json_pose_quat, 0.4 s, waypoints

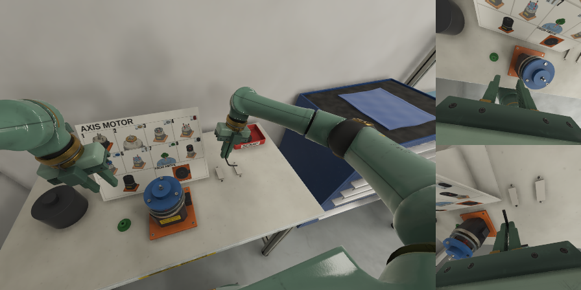R 504 -176 151, -12 30 -95, -8 -95 -29, 4. L 426 181 247, 2 -11 -99, 0 -99 11, 35. Base. Camera 120 -25 629, 66 -21 -72, -31 -95 0
{"right": {"position": [0.504, -0.176, 0.151], "rotation": [0.151, -0.986, 0.031, 0.066], "gripper": 0.004}, "left": {"position": [0.426, 0.181, 0.247], "rotation": [0.057, 0.998, -0.002, 0.010], "gripper": 0.035}, "base": [0.000, 0.000, 0.000]}

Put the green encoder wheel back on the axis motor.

{"right": {"position": [0.511, -0.189, 0.110], "rotation": [0.093, -0.945, -0.313, 0.018], "gripper": 0.000}, "left": {"position": [0.422, 0.224, 0.164], "rotation": [0.033, 0.999, -0.007, 0.006], "gripper": 0.036}, "base": [0.000, 0.000, -0.001]}
